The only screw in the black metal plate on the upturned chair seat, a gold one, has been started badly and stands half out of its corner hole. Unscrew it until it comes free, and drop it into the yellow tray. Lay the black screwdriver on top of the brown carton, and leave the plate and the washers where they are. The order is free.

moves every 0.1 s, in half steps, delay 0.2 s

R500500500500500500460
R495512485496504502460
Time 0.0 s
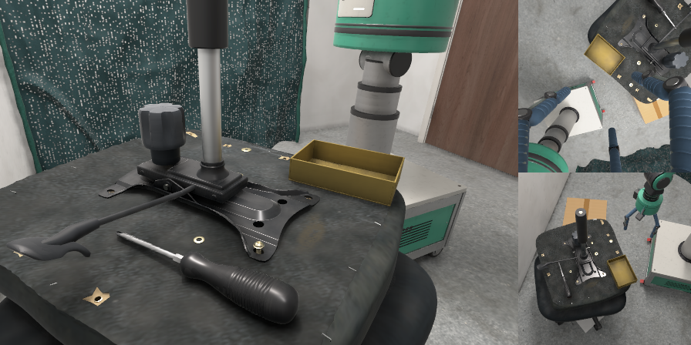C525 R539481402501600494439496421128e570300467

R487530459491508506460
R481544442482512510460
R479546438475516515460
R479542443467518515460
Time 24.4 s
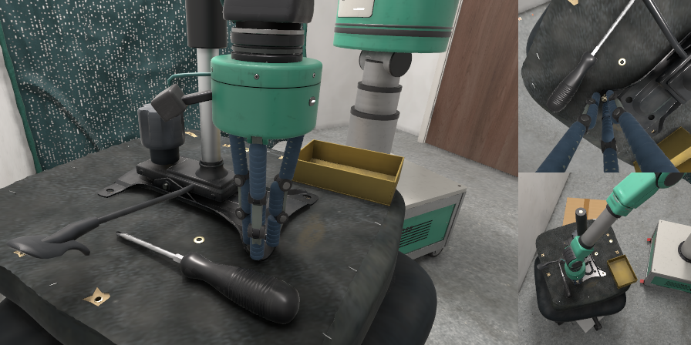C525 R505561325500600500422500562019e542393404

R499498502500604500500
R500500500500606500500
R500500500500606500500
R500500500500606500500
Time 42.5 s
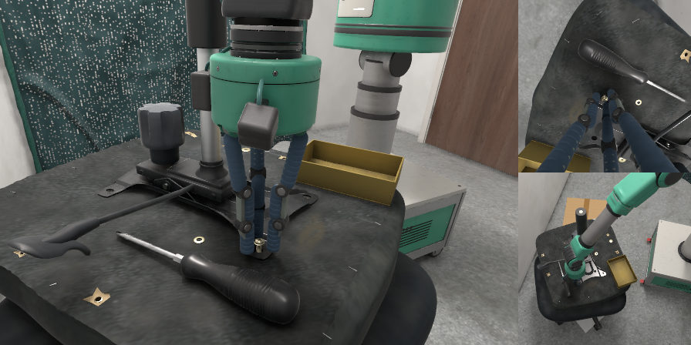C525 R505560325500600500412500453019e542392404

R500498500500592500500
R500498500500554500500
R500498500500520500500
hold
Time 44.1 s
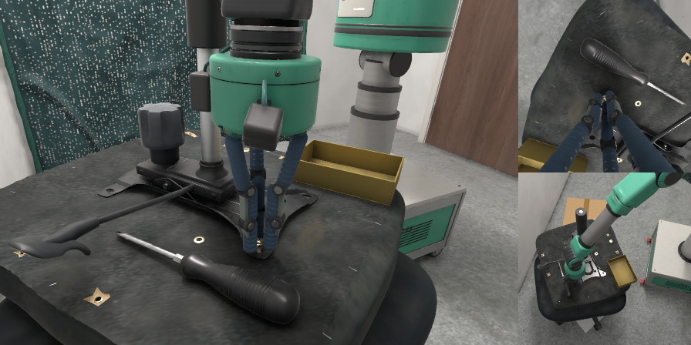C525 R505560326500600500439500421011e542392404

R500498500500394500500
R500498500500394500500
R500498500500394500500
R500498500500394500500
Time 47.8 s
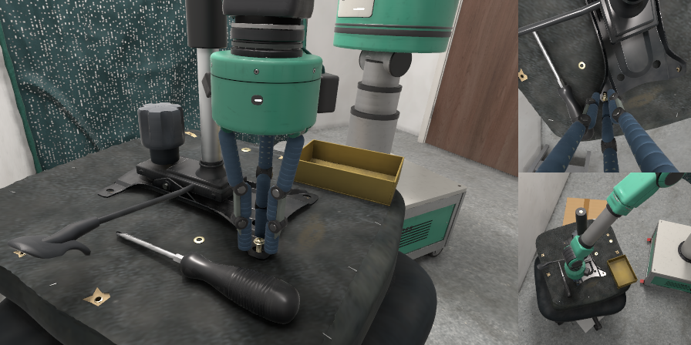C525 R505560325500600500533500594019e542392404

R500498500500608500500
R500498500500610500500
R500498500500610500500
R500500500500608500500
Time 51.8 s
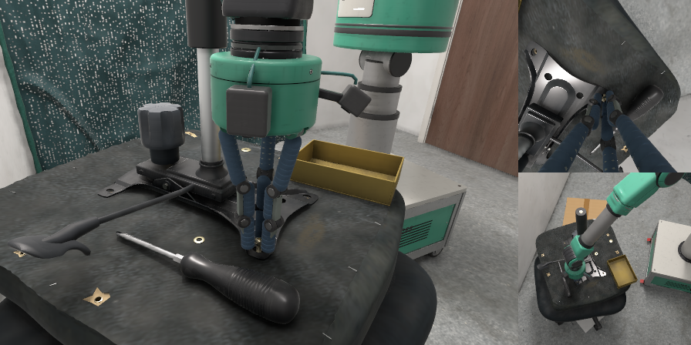C525 R505560326500600500580500440011e542392404

R500498500500392500500
R500498500500390500500
R500498500500390500500
R500498500500392500500
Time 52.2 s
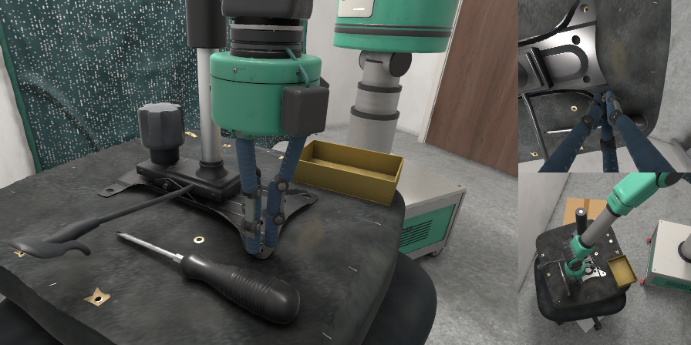C525 R505560326500600500597500523011e542392404

R500496500500390500500
R500496500500390500500
R500496500500392500500
R500496500500392500500
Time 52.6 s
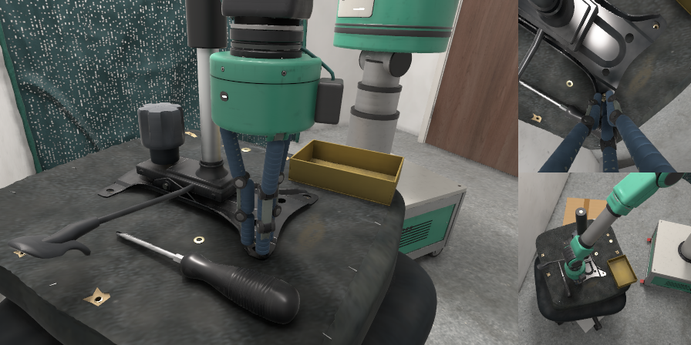C525 R505560326500600500552500585011e542392404

R500496500500390500500
R500496500500392500500
R500496500500396500500
R500498500500396500500
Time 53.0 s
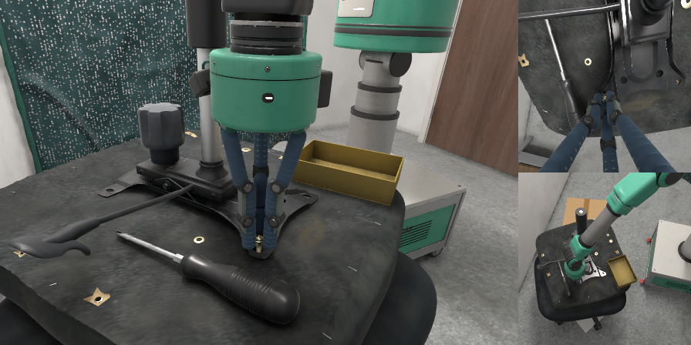C525 R505559325500600501477499597011e542392404

R500496500498400499500
R500498500498432499500
hold
hold
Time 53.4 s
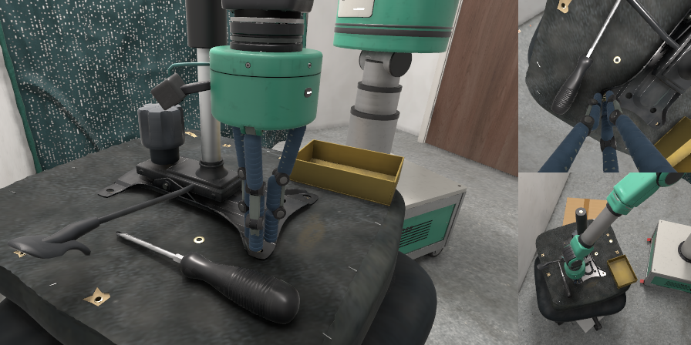C525 R504558325500600500423500564011e542391404

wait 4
R502500501
hold
hold
hold
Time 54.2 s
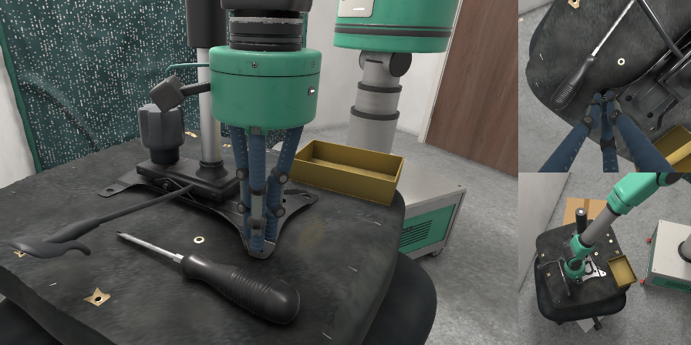C525 R505559325500600500422500563011e542391404

R505486503
R513470506499500502500
R527456509496502502500
R542454516496506502500
R558454528493512503500
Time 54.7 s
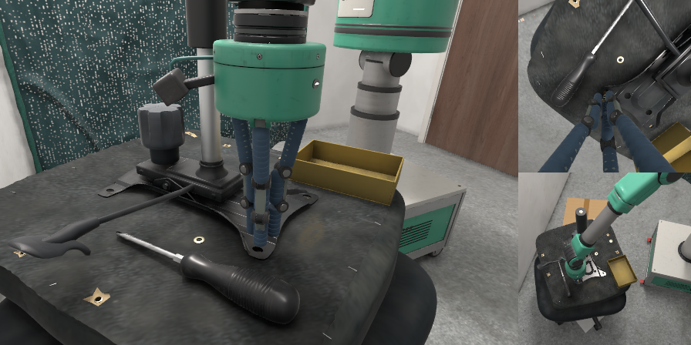C525 R507555326499600499422500563011e544385405

R571458538491516504500
R577464551487522502500
R576470560486526501500
R573476569483528501500
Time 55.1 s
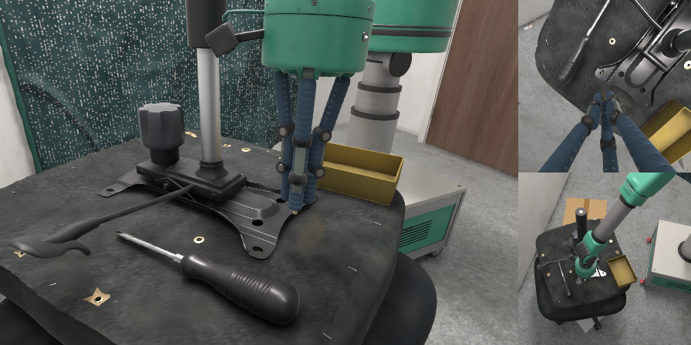C525 R519546332496600493428502570011e553368409

R567482575481528500500
R560490583482530499500
R552496588483530497500
R543500591481530496500
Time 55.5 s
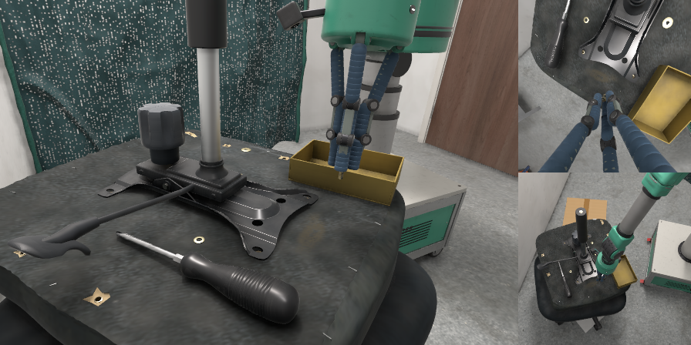C525 R534542347492598481444512582011e561354417

R534504595481530496500
R529508592483528497500
R522510588488524497500
R512510577490518497500
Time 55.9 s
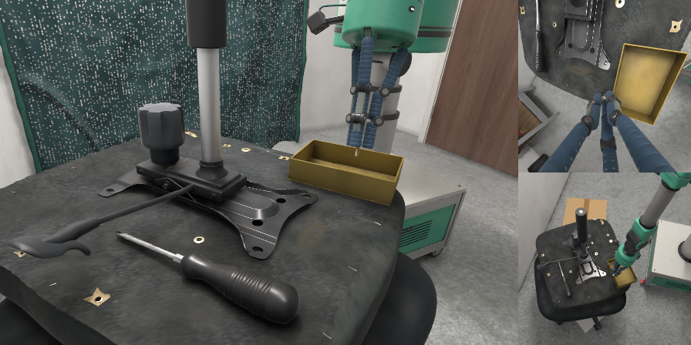C525 R543542366489595470463524590011e564349424

R507510562492514498500
R504506535
hold
hold
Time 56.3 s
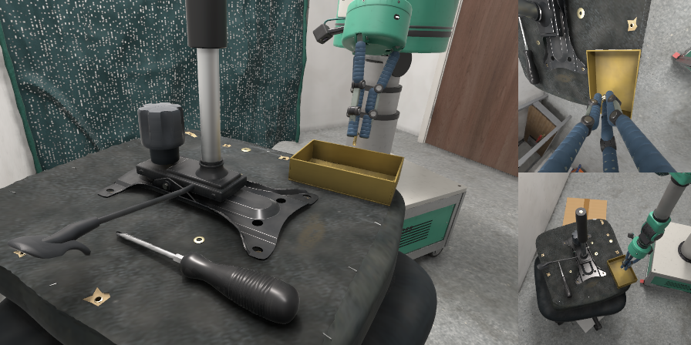C525 R545544380487593465475531592011e563349427

hold
hold
R495518497500502500500
R491538492
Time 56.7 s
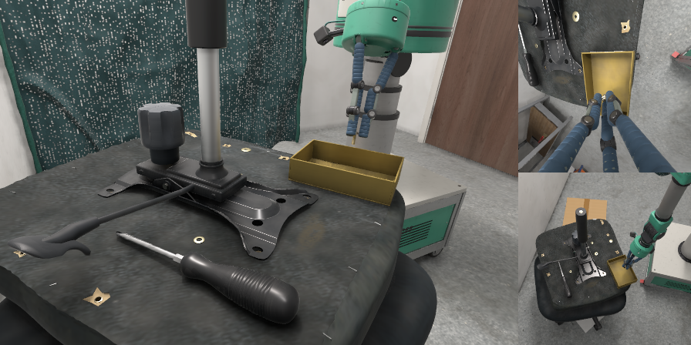C525 R545544381487593465475531592011e563349427

R490552489
R491548488
R494542491
R497534493500500500517
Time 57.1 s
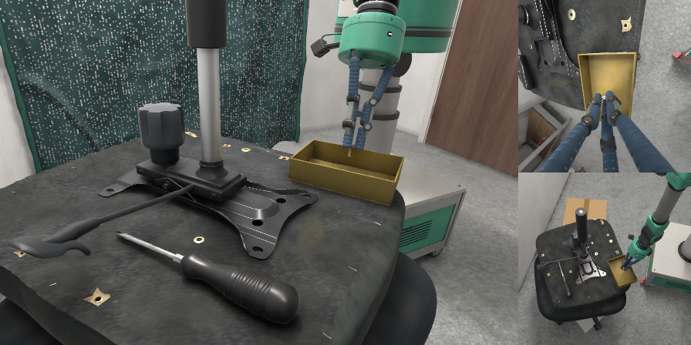C525 R544552379486593465476531592011e561358423

R498518496
R500506500
Re498500487
hold
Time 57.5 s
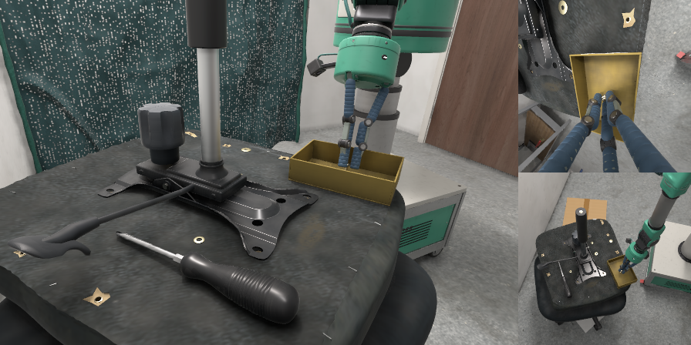C525 R543558378486593465476531592011e560363421

hold
hold
R500500500
hold
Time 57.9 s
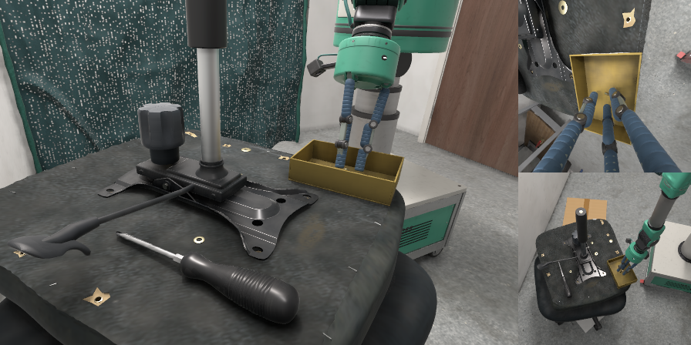C525 R543558378486593465476531592028e560362421

hold
R502472501500502500500
R503442499498504499500
R500422477498508496500
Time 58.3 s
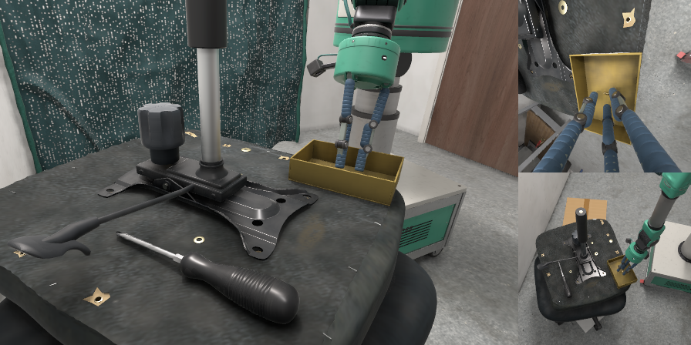C525 R543556378486593465476531592028e560361421

R494430452499512495500
R485450421498518492500
R478472405499522490536
R470492395498526487500
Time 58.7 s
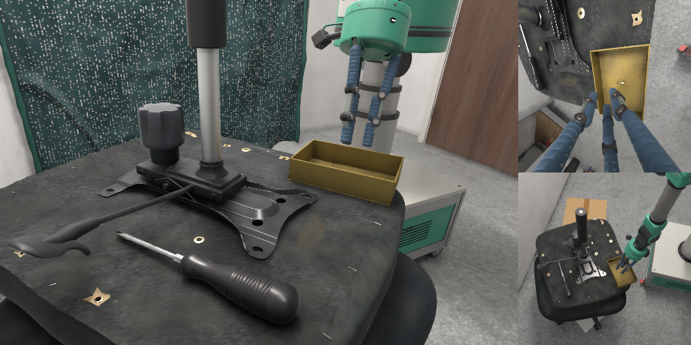C525 R542542369486592464485534593028e563350424

R465498395497528489500
R456500399497530489500
R453502399496532488500
R446500404496534488500
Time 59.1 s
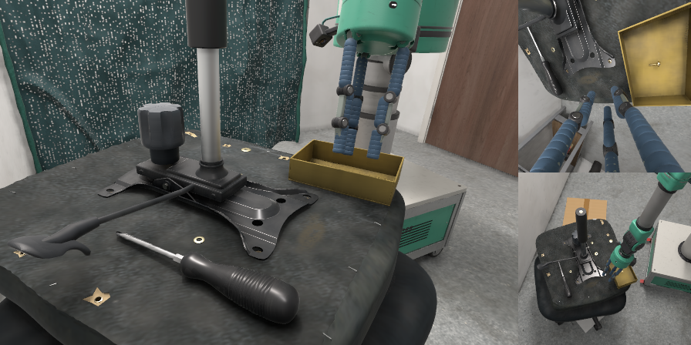C525 R535542348487593466507535593062e561354419

R442500411496534488500
R434496411496534491500
R431496416496532491500
R430498423495528492500
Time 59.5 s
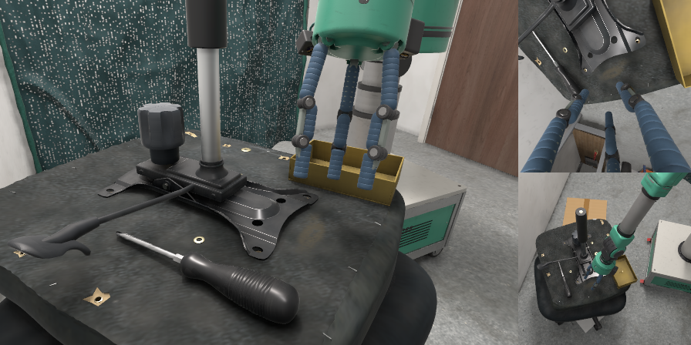C525 R522542329487594467532535588064e556362413

R434506435495524492500
R447512445496518495500
R459518456497514498500
R473520472
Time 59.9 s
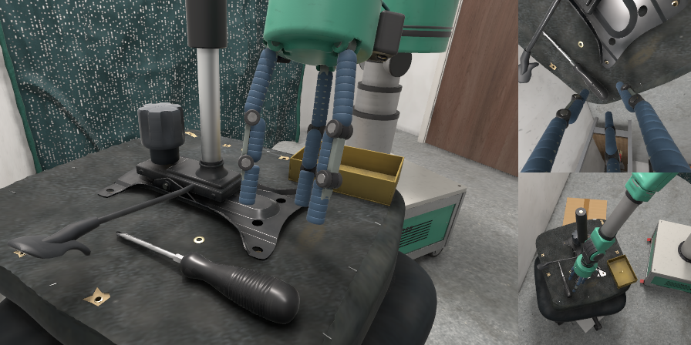C525 R510542316487594468548535580064e551369409

R484520483
R492514493
hold
hold
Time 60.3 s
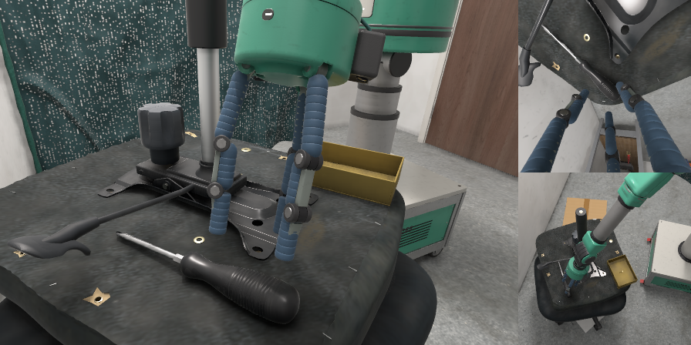C525 R505547310486594468552535578064e548377407

hold
R495518492500502500500
R491536488
R489550484501502498500
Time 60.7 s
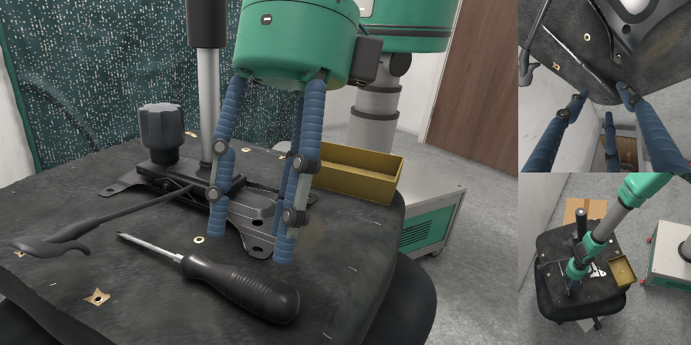C525 R504548310485593467552536577064e547379406

R490544485
R494536487
R496530491499500502460
R497514493497500501460
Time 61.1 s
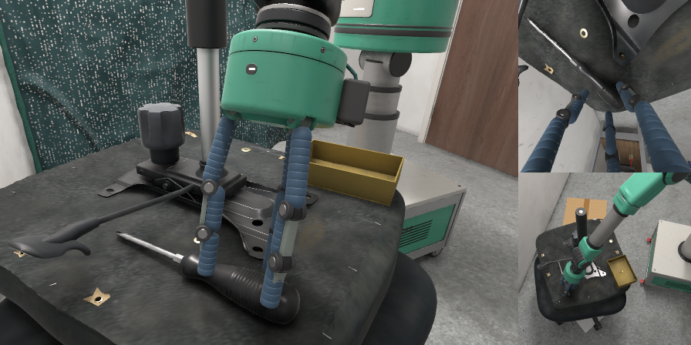C525 R502557306486594468553534577064e546389404

R498508496497500501460
R498506496499502502460
R502504501500500500490
R502504501500500500490
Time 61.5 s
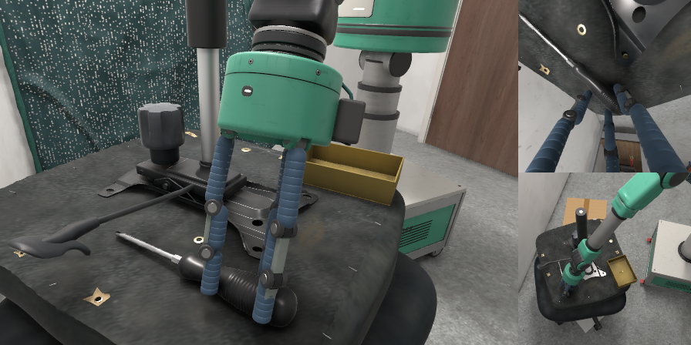C525 R502559305485593468553535577050e546391403

R501504503500500500490
hold
hold
hold
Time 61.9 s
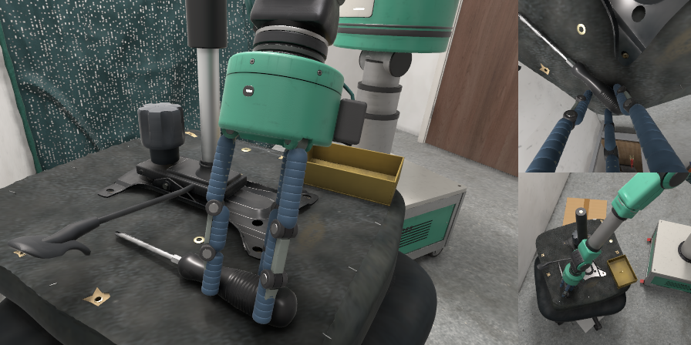C525 R502559305486593467553535577050e546391404

hold
hold
R514496497
R527488493500496500500
R546480493500494500500
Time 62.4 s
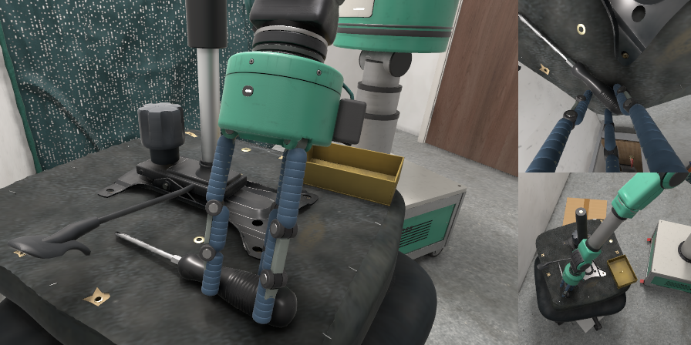C525 R502559305486593467554535577050e546391403

R558474497500494500500
R574472505500492500500
R587472511500490500500
R593476524500490500500
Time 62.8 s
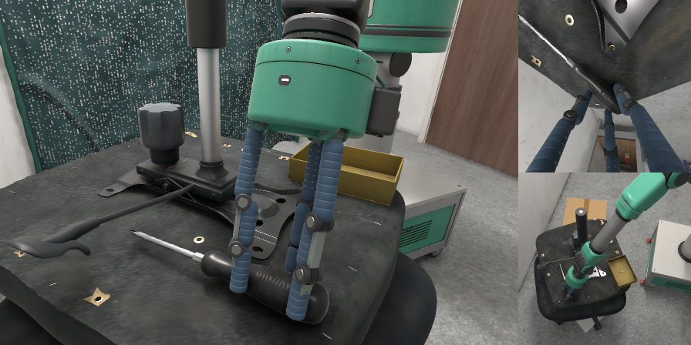C525 R512555304487593467550536579050e553385403

R596478530500490500500
R592480541501490498500
R588478548501490498500
R576478560500492500500
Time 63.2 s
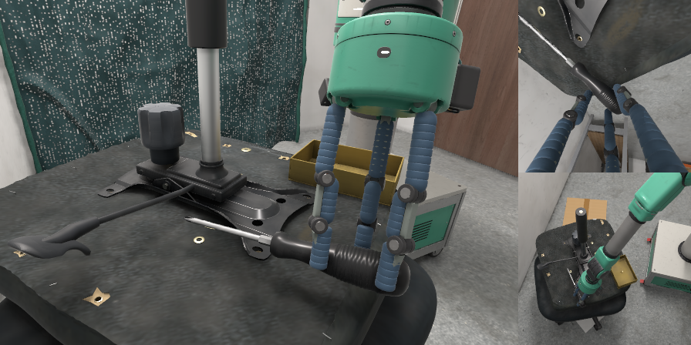C525 R529551308488593465545536582050e560377403

R563476566500494500500
R544478566500496500500
R528482559
R512490538
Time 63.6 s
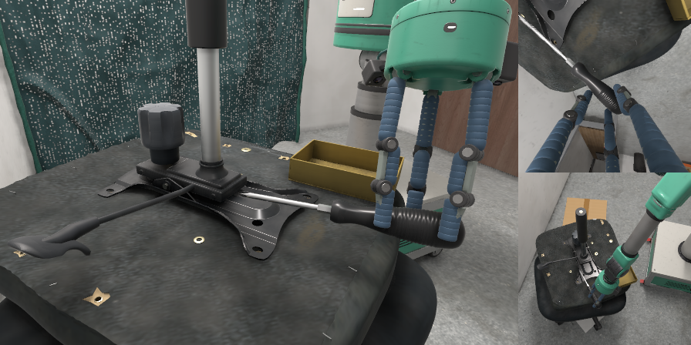C525 R545546320490593464540537584050e568366407

R503496514
hold
Re503510514
Re504506516
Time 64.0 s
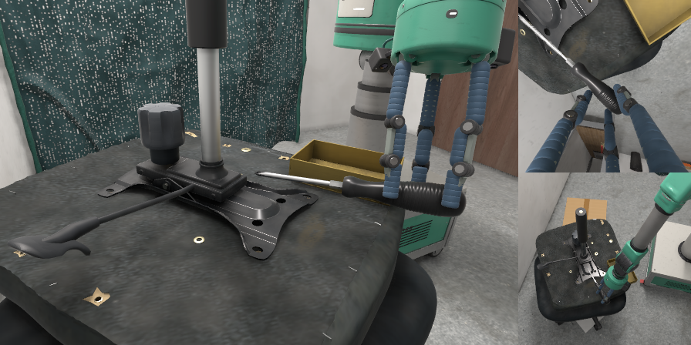C525 R549544328491593464540537584050e570361409

Re504506516
R500496504
R499490529500502500500
R494484560
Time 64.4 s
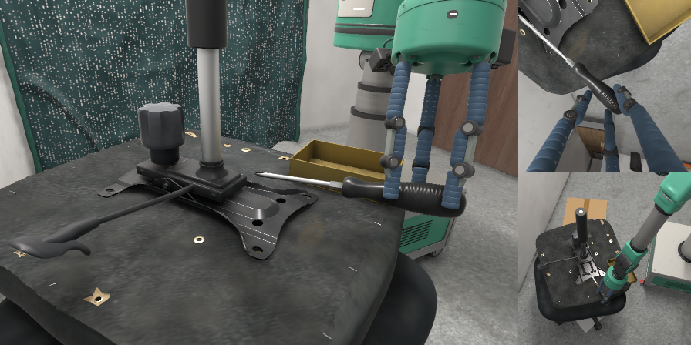C525 R549544328491593464540536584050e570361410

R483478583497506501500
R469476594497508501500
R454476599500512500500
R441476598502514501500
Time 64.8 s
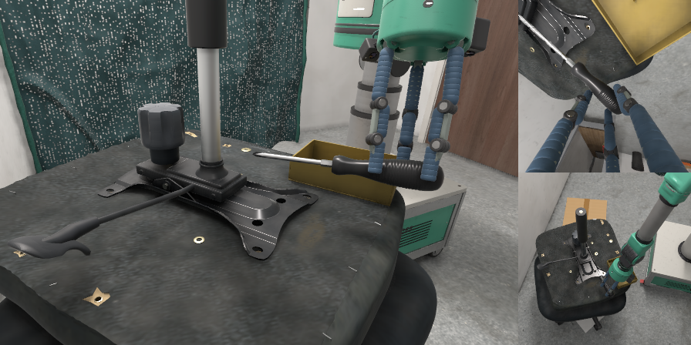C525 R546540343489592463543538582050e567353416

R432482594502516501500
R426484591502516501500
R421486585502518501500
R415486582502520501500
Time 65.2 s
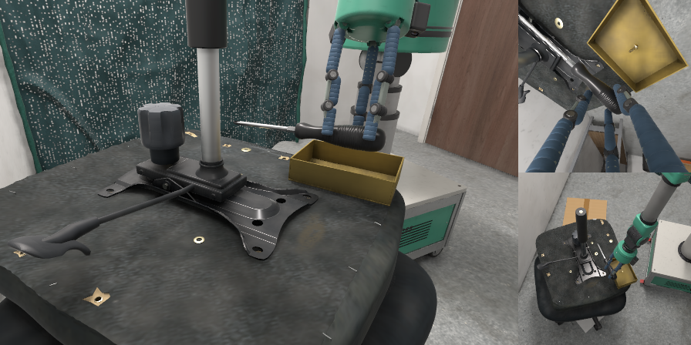C525 R533536363486592464551538577050e559346425

R412488580502520501500
R410492576502520501500
R409492574502520501500
R405494571502522501500
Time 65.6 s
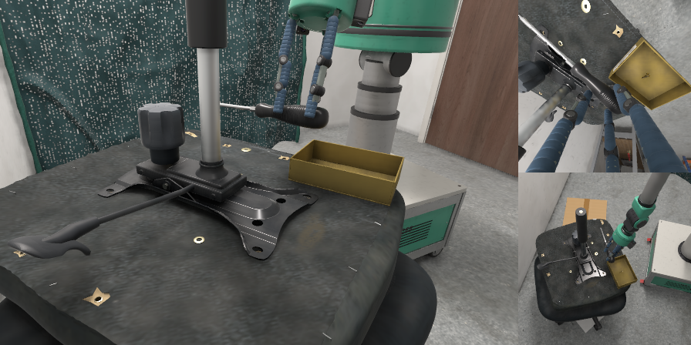C525 R518534377482592466560538571050e550343432

R404496570502522501500
R402500569501522503500
R401502567501522503500
R400502566501522503500
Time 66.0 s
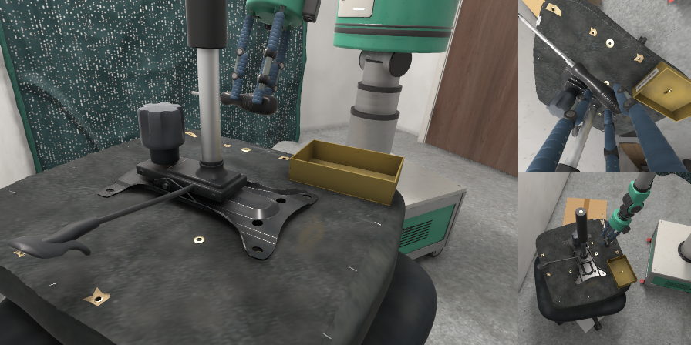C525 R499533392477593470570537562050e539342441

R398504565502520501500
R399508563500520500500
R400512561499520502500
R401516564501520503500
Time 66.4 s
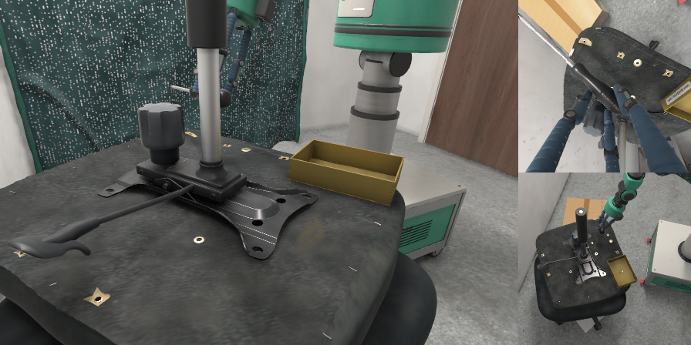C525 R476535408473593473578537550050e524344453

R399520563501520503500
R400524561501520503500
R401530559501518503500
R404536559501516503500
